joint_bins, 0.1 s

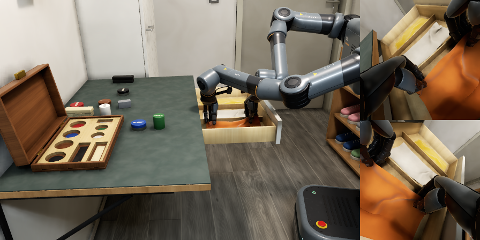R joints 99 25 -108 104 85 -80 167, 488 23 712, -5 18 -98, 36 -91 -19, 0, tips 22 39 124, 24 56 124, 6 53 123, -14 59 121. L joints 59 27 -48 64 79 -75 -45, 653 66 712, -5 18 -98, -12 97 19, 0, tips 23 -40 123, 24 -56 124, 6 -53 123, -14 -60 121. Torso joints 505. Base. Camera 470 1317 1296, 24 -88 -41, -97 -24 -4

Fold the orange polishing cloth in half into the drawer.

128 128 128 128 128 128 128 0 128 128 128 128 128 128 128 128 128 128 128 128 128 128 128 128 128 128 128 0 128 128 128 128 128 128 128 128 128 128 128 128 128 128 128 128
